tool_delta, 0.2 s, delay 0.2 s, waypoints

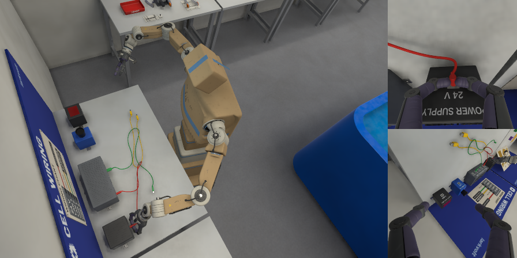R -326 1276 1074, -30 46 -84, 45 -71 -54, 92, tips 0 -55 146, 0 54 147. L -137 1430 154, -43 87 -23, 48 0 -88, 6, tips 0 12 130, 0 -10 130. Base. Camera 2276, 12 87 47, 99 -14 0

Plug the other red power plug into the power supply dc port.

R500499500500499500501t500500500i500500500 L498499500500499500502t500502500i500498500 B500501500
